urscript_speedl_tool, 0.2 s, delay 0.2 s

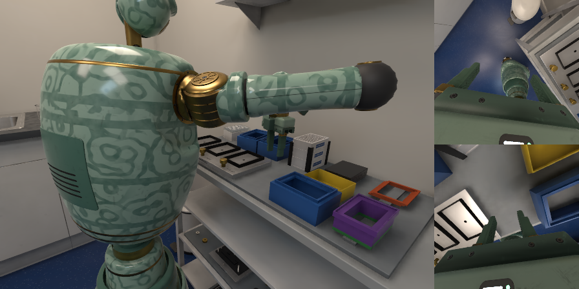R 198 275 736, 0 100 1, 40 1 -92, 45. L -347 181 1095, 0 100 0, 96 0 -27, 110. Base. Camera 400, 0 33 94, 100 -1 0

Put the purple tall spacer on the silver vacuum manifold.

speedl(in_tool([0.048, 0.239, 0.000, 0.00, 0.00, -0.19]), a=5) # right
rq_move(87) # right
speedl(in_tool([-0.001, 0.001, -0.002, 0.00, 0.00, 0.00]), a=5) # left
rq_move(0) # left
set_base([0.000, 0.000, 0.00])
